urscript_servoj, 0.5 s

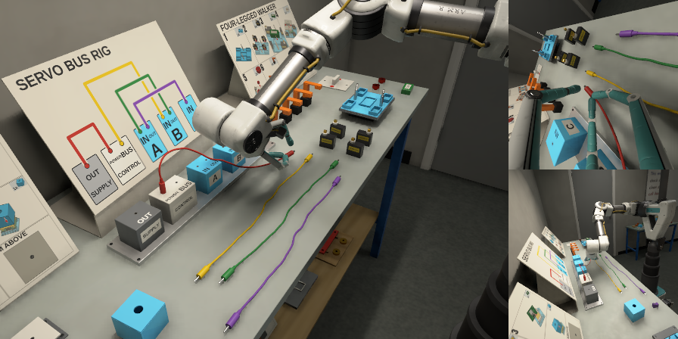R joints 101 1 -125 80 102 -107 -3, 564 -138 34, -18 -73 -65, 19 63 -76, 18, tips 0 -36 200, 6 0 195, -5 0 195. Torso joints 330. Base. Camera 215 673 610, 39 -72 -57, -88 -47 -1
servoj([1.7643, 0.0218, -2.1811, 1.3902, 1.7849, -1.8677, -0.0450])
rq_move(228)
set_thumb([0.000, -0.036, 0.200])
set_index([0.006, 0.000, 0.195])
set_middle([-0.005, 0.000, 0.195])
set_torso([0.330])
set_base([0.000, 0.000, 0.0000])

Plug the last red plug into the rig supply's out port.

servoj([1.9579, 0.0668, -2.0252, 1.6569, 1.7099, -1.6682, 0.4420])
rq_move(224)
set_index([-0.007, -0.001, 0.190])
set_middle([0.008, -0.002, 0.190])
set_base([0.000, 0.000, -0.0001])
